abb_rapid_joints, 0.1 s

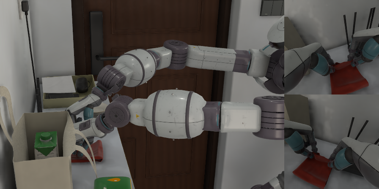R joints 131 14 -95 62 73 -47 63, 1022 111 990, 10 38 -92, 99 0 11, 0, tips 22 47 154, 27 66 156, 9 56 78. L joints 139 37 -109 67 100 -38 35, 1029 208 991, 10 -35 -93, -99 1 -11, 0, tips 20 -49 154, 29 -66 156, 9 -56 78. Torso joints 313. Camera 1044 1404 1679, -18 -91 -37, -98 19 1
T_ROB_R: MoveAbsJ [131.1,14.2,-94.8,62.1,73.4,-47.3,63.1], vmax, fine, tool0;
T_ROB_R: g_MoveTo 0.0;
T_ROB_R: Set_thumb [22.2,47.2,154.1];
T_ROB_R: Set_index [27.3,65.6,155.6];
T_ROB_R: Set_middle [8.7,56.1,78.4];
T_ROB_L: MoveAbsJ [138.8,37.4,-108.9,66.8,99.8,-38.2,34.9], vmax, fine, tool0;
T_ROB_L: g_MoveTo 0.0;
T_ROB_L: Set_thumb [20.3,-48.5,153.7];
T_ROB_L: Set_index [29.3,-66.0,155.9];
T_ROB_L: Set_middle [8.7,-56.1,78.2];
Set_torso [312.6];

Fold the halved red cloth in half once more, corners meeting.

T_ROB_R: MoveAbsJ [130.9,14.2,-94.8,62.1,73.0,-47.1,63.3], vmax, fine, tool0;
T_ROB_R: Set_thumb [23.2,68.2,147.0];
T_ROB_R: Set_index [28.5,45.4,147.8];
T_ROB_R: Set_middle [8.7,55.3,79.2];
T_ROB_L: MoveAbsJ [138.6,37.4,-108.9,66.7,99.5,-37.9,35.1], vmax, fine, tool0;
T_ROB_L: g_MoveTo 0.3;
T_ROB_L: Set_thumb [23.1,-68.3,146.8];
T_ROB_L: Set_index [27.8,-45.5,147.7];
T_ROB_L: Set_middle [8.7,-56.1,78.1];
